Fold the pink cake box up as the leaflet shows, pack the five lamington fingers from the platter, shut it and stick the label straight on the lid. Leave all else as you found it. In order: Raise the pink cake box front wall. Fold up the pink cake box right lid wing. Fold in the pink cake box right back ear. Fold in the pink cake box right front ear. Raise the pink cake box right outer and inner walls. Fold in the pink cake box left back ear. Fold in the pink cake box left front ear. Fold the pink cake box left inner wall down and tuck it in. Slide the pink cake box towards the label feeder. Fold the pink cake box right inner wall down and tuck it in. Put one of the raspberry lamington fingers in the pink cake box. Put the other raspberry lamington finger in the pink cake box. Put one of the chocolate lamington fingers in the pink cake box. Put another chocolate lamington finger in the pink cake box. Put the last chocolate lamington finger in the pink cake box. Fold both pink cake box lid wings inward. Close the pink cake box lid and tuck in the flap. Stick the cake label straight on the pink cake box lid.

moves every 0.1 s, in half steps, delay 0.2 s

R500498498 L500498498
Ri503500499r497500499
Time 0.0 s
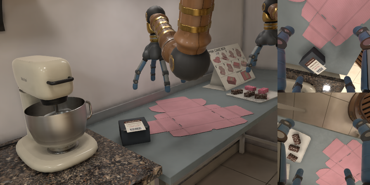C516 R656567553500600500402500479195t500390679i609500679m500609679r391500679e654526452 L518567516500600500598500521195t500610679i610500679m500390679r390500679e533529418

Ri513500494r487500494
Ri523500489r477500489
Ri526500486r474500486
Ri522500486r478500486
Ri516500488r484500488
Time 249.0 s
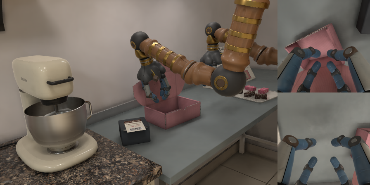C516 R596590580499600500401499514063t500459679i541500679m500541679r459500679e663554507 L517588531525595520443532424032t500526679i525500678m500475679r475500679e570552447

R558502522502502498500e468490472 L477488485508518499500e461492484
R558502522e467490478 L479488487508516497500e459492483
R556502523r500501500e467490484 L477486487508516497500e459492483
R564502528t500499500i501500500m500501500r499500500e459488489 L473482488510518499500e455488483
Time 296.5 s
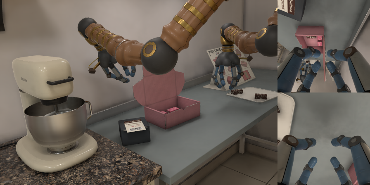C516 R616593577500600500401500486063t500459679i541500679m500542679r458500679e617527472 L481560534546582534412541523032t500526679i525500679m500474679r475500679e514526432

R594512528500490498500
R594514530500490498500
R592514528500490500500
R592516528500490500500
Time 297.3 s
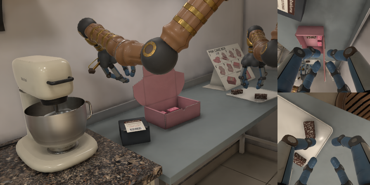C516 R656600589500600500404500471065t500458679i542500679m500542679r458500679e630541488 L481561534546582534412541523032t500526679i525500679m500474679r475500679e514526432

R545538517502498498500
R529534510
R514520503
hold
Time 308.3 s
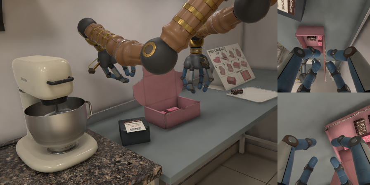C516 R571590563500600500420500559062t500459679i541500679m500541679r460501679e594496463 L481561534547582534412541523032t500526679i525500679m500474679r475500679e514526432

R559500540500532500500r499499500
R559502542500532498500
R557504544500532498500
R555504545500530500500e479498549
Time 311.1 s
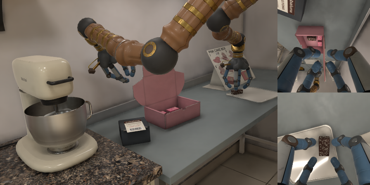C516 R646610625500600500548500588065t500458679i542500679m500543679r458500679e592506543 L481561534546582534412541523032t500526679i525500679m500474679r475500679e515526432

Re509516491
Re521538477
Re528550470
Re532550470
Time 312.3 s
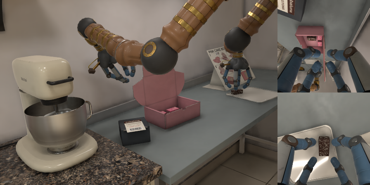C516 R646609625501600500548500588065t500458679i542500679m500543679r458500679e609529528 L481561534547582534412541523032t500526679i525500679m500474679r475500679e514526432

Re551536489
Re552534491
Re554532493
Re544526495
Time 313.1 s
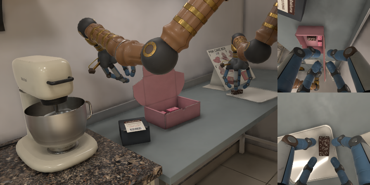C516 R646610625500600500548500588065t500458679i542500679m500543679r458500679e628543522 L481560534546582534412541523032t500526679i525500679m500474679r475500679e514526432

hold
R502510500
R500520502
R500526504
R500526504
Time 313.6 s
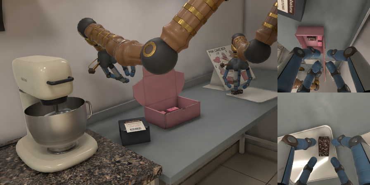C516 R646610625500600500548500588065t500458679i542500679m500543679r458500679e628542523 L481561534547582534412541523032t500526679i525500679m500474679r475500679e514526432

R502520500
R502512498
hold
hold
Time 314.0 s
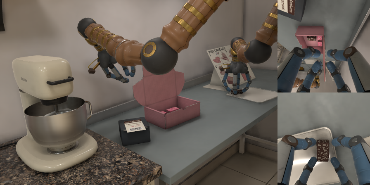C516 R646616626500600500548500588065t500458679i542500679m500543679r458500679e629543523 L481561534546582534412541523032t500526679i525500679m500474679r475500679e514526432

R502500500t500503500i498500500m500497500r504500500
Rt500505500i495500500m500495500r506500500
Rt500505500
Rt500505500i495500500m500495500r506500500
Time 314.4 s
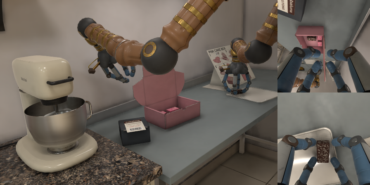C516 R646617626500600500548500588062t500460679i541500679m500542679r459500679e629543523 L481561534547582534412541523032t500526679i525500679m500474679r475500679e514526432

Rt500505500i495500500m500495500r506500500
Rt500505500i495500500m500495500r506500500
Rt500502499i498499499m500498499r503501498
Rt500504497i494499497m500494497r507501496
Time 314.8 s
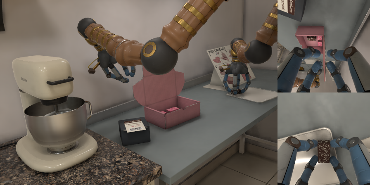C516 R646617626500600500548500588052t500465679i536501679m500537679r465499680e629543523 L481561534547582534412541523032t500526679i525500679m500474679r475500679e514526432

Rm499494497
R504496500r506501498
R502480498t500503499r504501499
R500462498i495498498
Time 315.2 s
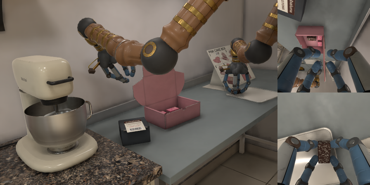C516 R646617626500600500548500588049t500466678i535501678m501535678r468499678e629543523 L481561534547582534412541523032t500526679i525500679m500474679r475500679e514526432

R494450494500494500500m499497499
R487446489500488500500
R473450478498480500500
R458456467498474500500i495497498m500499499r502501499
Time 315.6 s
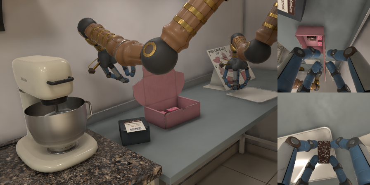C516 R644608625500600500545500589047t500466678i535502678m500533678r469499678e628542522 L481561534547582534412541523032t500526679i525500679m500474679r475500679e514526432

R445462457500470500500
R441468452500470500500
R443478450498470500500
R447486451498470500500
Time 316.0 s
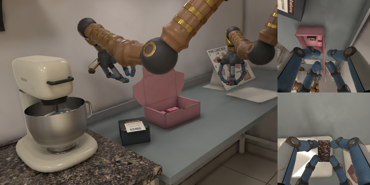C516 R634598618500600501526499597047t500466678i535502678m501533677r469499678e628543515 L481561534547582534412541523032t500526679i525500679m500474679r475500679e514526432

R453490455498468500500i497497499m499498500r502501499
R459490459498468500500
R462490462498470500500
R464490464498470500500
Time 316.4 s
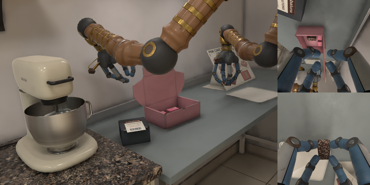C516 R622595607501600501503499600046t500467678i533500677m501533677r470500677e631544505 L481561534547582534412541523032t500526679i525500679m500474679r475500679e514526432

R466490464498470500500
R468490464498470500500
R468492466498470500500
R468492466498470502500i498498500m498497499r503501499
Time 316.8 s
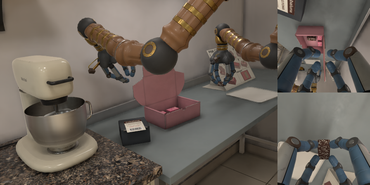C516 R613593599501600501479499598046t500467678i533500677m501533677r470499677e635545500 L481561534547582534412541523032t500526679i525500679m500474679r475500679e514526432

R468494466498470502500
R468494466498470500500
R468494464500470500500e495494482
R470494464500468500500e478484471
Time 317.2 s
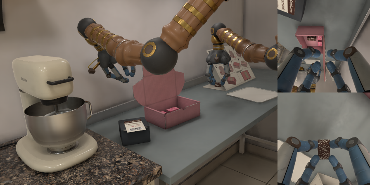C516 R606591592500600500457500590046t500467678i533500678m501533677r470499677e639547496 L481561534547582534412541523032t500526679i525500679m500474679r475500679e514526432

R468494462498470500500e472482470
R466496462498470500500e472482470
R464496464500470500500e472482470
R464496466500470500500e474480470
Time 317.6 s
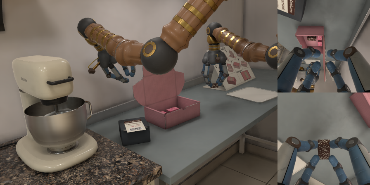C516 R598590584500600500437500578046t500467678i533500678m501533677r470499677e637544490 L481561534547582534412541523032t500526679i525500679m500474679r475500679e514526432

R464496464500470500500t500501500i498499499m498497498e472478472
R464496464500470500500e472476470
R460496464500470500500e464470466
R456496463500470500500t500502499i497500499m499498500r502501499e454462463
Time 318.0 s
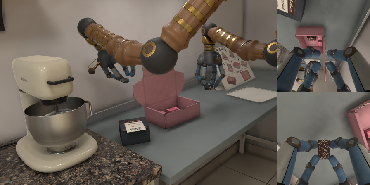C516 R589590576500600500421500561046t500467678i533500678m501532677r470499677e631540483 L481561534547582534412541523032t500526679i525500679m500474679r475500679e514526432

R452498465500470500500e452456463
R450498465500470500500e454456467
R441500462500474500500e468468476
R433502458500478500500
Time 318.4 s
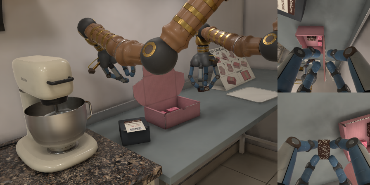C516 R578589568500600500409500541046t500467678i533501678m501533678r470499677e623532475 L481560534547582534412541523032t500526679i525500679m500474679r475500679e514526432

R421502455500482500500
R413504455500482502500e478482495
R419510461500482502500i497498499m500498499
R432520468500486502500
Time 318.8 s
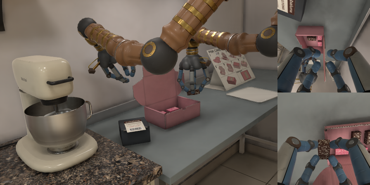C516 R562590559501600500403501525046t500467678i533501678m501533678r470499677e618527471 L481560534546582534412541523032t500526679i525500679m500474679r475500679e514526432

R446546475500492502500
R463570478m499498499
R483578489
R500572498
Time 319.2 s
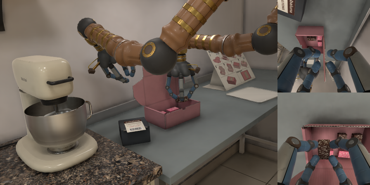C516 R547598552502600500401501516046t500467678i533501678m501532677r470499677e614525472 L481561534546582534412541523032t500526679i525500679m500474679r475500679e514526432

R506560502
R506548502
R504532500
R504520500
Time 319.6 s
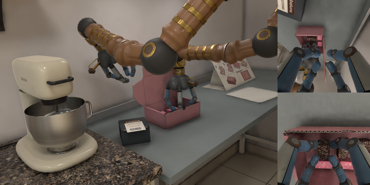C516 R545613552501600500401501516046t500467678i533501678m501532677r470499677e616529476 L481561534546582534412541523032t500526679i525500679m500474679r475500679e514526432

R504518500m496500501r500505501
R502516502i498499499m496500501r501504501
R502506504500500500500t500501500i499499500m499498499r502502499
R504502502t500499500i501499500m500498498r502499498
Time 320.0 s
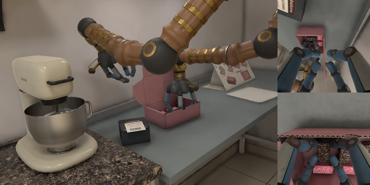C516 R545617551500600500401500516047t500466678i533501678m503533677r469497678e618530477 L481561534546582534412541523032t500526679i525500679m500474679r475500679e514526432

Rt500498500i501499500m500499498r501500498
Rt500497500i502499500m499501499r499500499
Rt500497500i503499500m499502500r498501500
Rt500497500i504499500m499503500r497501500
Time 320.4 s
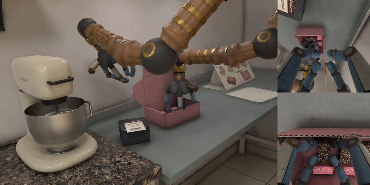C516 R545617552500600501401500516048t500465678i535501678m504533676r469495676e618530477 L481561534547582534412541523032t500526679i525500679m500474679r475500679e514526432

Rm499503500
hold
hold
hold
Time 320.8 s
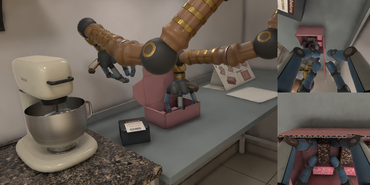C516 R545618552500600501401500516054t500461678i538500678m503535676r466496676e618530477 L481561534547582534412541523032t500526679i525500679m500474679r475500679e514526432

Ri499500500
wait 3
R504484500t500499500i501500500
R504470500
R504458498m500500501r498501501
R502448498t500500501i500500501m497504503r495504503
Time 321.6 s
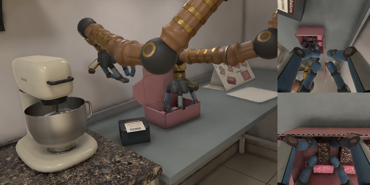C516 R546615552500600501401500516056t500461678i538500678m503536676r466496676e618530477 L481561534547582534412541523032t500526679i525500679m500474679r475500679e514526432

R504442498t500501500i498500500m497503502r498503502
R506440500t500503499i495500499m498499500r502502500e485484491
R504442498502492502500t500503500i498500500m499498501r501501500
R502446496506482502500t500502499i497500499m500497499r503501499
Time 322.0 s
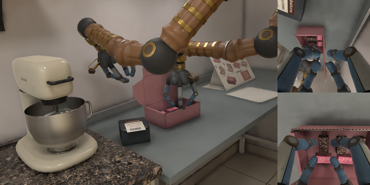C516 R546604551500600501401500516058t500461679i538500679m500539678r463499679e617529474 L481561534547582534412541523032t500526679i525500679m500474679r475500679e514526432

R506452496508478501500t500500501i500500501m500501501r500500501
R506454496508478503500t500504501i497500501m500496501r503500501e511504491
R508456494506478504500t500503501i497500501m500497501r503500501
R508458494506478504500t500505500i495500500m500496500r505500500
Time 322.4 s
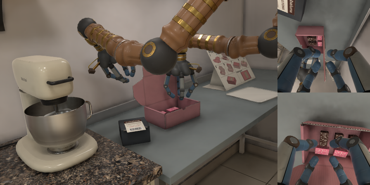C516 R546592551498600505400497503054t500463678i536500678m500537678r465500678e619529472 L481561534547582534412541523032t500526679i525500679m500474679r475500679e514526432

R508464494508480503500t500506500i494500500m500494500r506500500
R507470492506482502500i495500500r505500500
R506478494504484502500t500505500i496500500m500495500r504500500
R506484498504488502500t500502499i496500499m500497499r504500499
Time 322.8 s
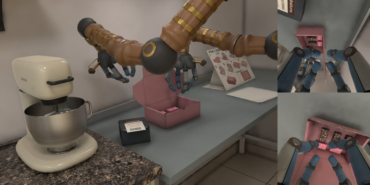C516 R547584549494599510401495487043t500470679i530500679m500532679r470500679e624531469 L481561534547582534412541523032t500526679i525500679m500474679r475500679e514526432

Rt500505498i493500497m500494497r507500497
Rt500501500i499500500m500498500r501500500
hold
Rt500498501
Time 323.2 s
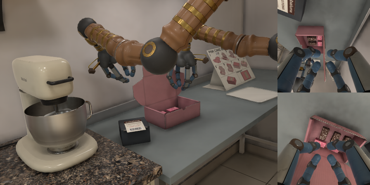C516 R547581549492599512402495479032t500475678i524500678m500526678r476500678e627533469 L481561534547582534412541523032t500526679i525500679m500474679r475500679e514526432

hold
R502498500r499500500 L502498502
R500498504 L500498504 B498501500
R501498508 L501498508 B496501500
R499498508 L499498510 B494501500
R499498510 L499496512 B493502500
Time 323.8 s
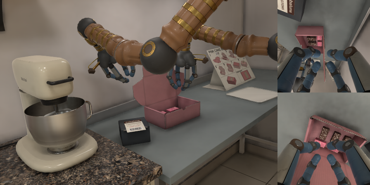C516 R547581549492599512402495480034t500473679i526500679m500527679r474500679e627532469 L481561535547582533412541523032t500526679i525500679m500474679r475500679e514525432

R497498516e478490507 L497496514 B491503500
R495500518 L495498518 B490503500
R493500518 L493498520 B489503500
R494498524 L493498522e481480517 B488504500
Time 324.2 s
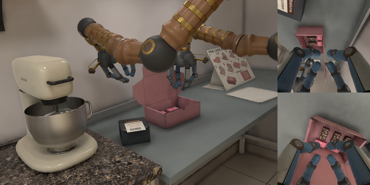C516 R547581549492599512402495480034t500473679i526500679m500527679r473500679e625531468 L481561535547582533412541523032t500526679i525500679m500474679r475500679e514524432

R492498525 L494498524 B487504500
R490498525 L492496525 B486504500
R492498527 L492496525 B486504500
R492498527 L492498527 B485505500
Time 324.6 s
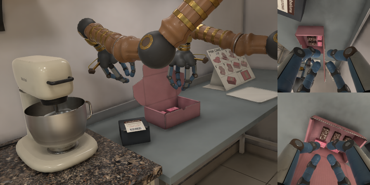C516 R547581549492599512402495480034t500473679i526500679m500527679r473500679e624530466 L481561535547582533412541523032t500526679i525500679m500474679r475500679e513520430

R490498529 L490498529 B484505500
R490498529 L490498529 B484505500
R490498527e471486520 L490496529 B485504500
R490498529 L490496529 B485504500
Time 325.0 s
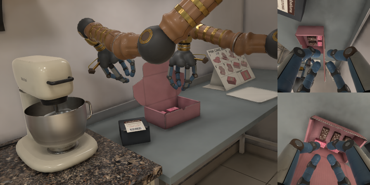C516 R547581549493599512402495480034t500473679i526500679m500527679r473500679e622529464 L481561534547582533412541523032t500526679i525500679m500474679r475500679e513517429

R492498531 L492498529 B485505500
R492498529 L492498527 B485505500
R489498523 L492496525 B486504500
R491498523 L493498522 B487504500
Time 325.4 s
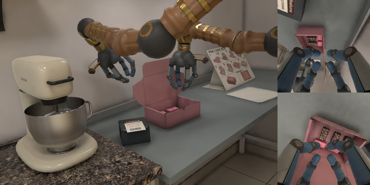C516 R547581549492599512402495480034t500473679i526500679m500527679r473500679e620526462 L481561534547582533412541523032t500526679i525500679m500474679r475500679e514513429

R495498522 L493496522 B488504500
R495498520 L493498520 B489503500
R493498516 L495498518 B490503500
R495500516 L497498514 B492503500
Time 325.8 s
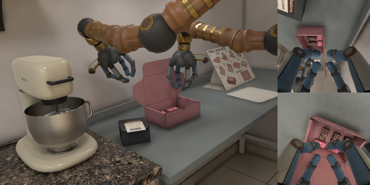C516 R548581549493599512402495480034t500473679i526500679m500527679r473500679e619525461 L481561534547582533412541523032t500526679i525500679m500474679r475500679e515509429

R497498512e485488511 L497496512 B493502500
R499498510 L499498508 B494501500
R500498506 L500498506 B496501500
R504498504 B498501500
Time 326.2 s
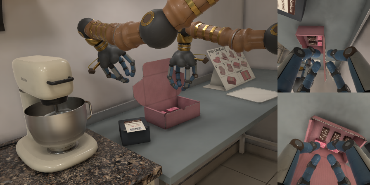C516 R547581549492599512402495480034t500473679i526500679m500527679r473500679e619523459 L481561534547582533412541523032t500526679i525500679m500474679r475500679e515506429

R502498502
hold
L504498500
hold
